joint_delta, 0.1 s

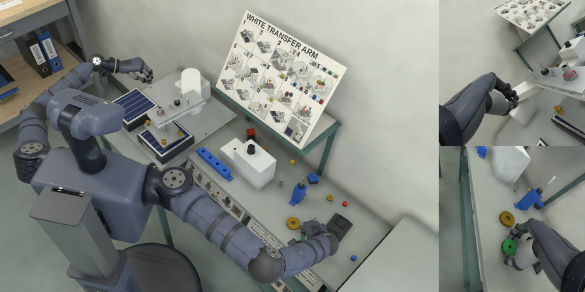R joints 89 123 -126 84 143 -41 -88, 182 -649 754, 0 0 -100, 97 24 0, 33, tips 15 21 124, 24 70 125, 6 69 125, -10 40 64, -21 39 58. L joints 67 37 -58 77 114 -49 -50, 652 83 987, 20 -48 -86, -32 79 -52, 0, tips 15 -41 124, 23 -50 125, 7 -50 125, -10 -41 61, -22 -40 55. Torso joints 639. Base. Camera -496 -497 2101, 61 15 -78, 22 -98 -2

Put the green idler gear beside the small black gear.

R471508534529489502520484t501517497i499491498m499493498r500500497l501501497 L500501501500501500499500t500496499i499502499m500502499r500500501l500500500 B500500500
